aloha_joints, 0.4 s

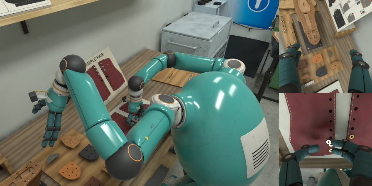R joints 121 3 -74 89 -90 88 4, 287 214 866, -1 4 -100, 30 -95 -4, 28, tips 0 -23 129, 12 22 130, -12 22 130. L joints 117 146 -62 119 -94 104 -5, 244 625 1129, 20 54 -82, 98 -7 19, 126, tips 0 75 145, 12 -74 147, -12 -74 147. Torso joints 392. Base. Camera -338 676 1611, 64 -50 -58, -62 -79 0
[2.042, 2.557, -1.083, 2.077, -1.638, 1.818, -0.096, 1.00, 0.000, 0.075, 0.145, 0.012, -0.074, 0.147, -0.012, -0.074, 0.147, 2.113, 0.050, -1.289, 1.552, -1.567, 1.532, 0.068, 0.22, 0.000, -0.023, 0.129, 0.012, 0.022, 0.130, -0.012, 0.022, 0.130, 0.392, 0.000, 0.000, 0.000]

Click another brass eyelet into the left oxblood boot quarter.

[2.042, 2.556, -1.083, 2.077, -1.638, 1.819, -0.095, 1.00, 0.000, 0.075, 0.145, 0.012, -0.074, 0.147, -0.012, -0.074, 0.147, 2.116, 0.050, -1.302, 1.520, -1.558, 1.553, 0.035, 0.21, 0.000, -0.024, 0.129, 0.012, 0.021, 0.130, -0.012, 0.022, 0.130, 0.392, 0.000, 0.000, 0.000]
